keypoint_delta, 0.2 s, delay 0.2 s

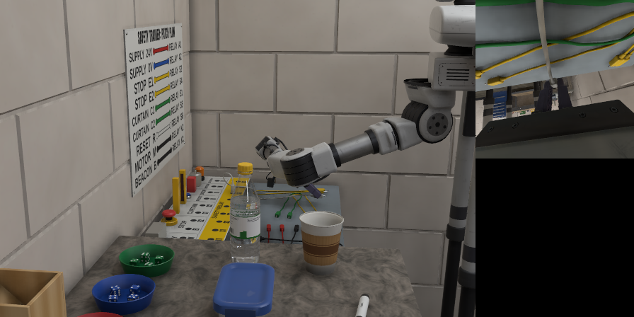R 260 598 1869, 73 68 -1, 1 0 100, 12. Base. Camera 641, 0 25 97, 100 0 0

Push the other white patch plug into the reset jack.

R460395496442544503445544479 B500500500
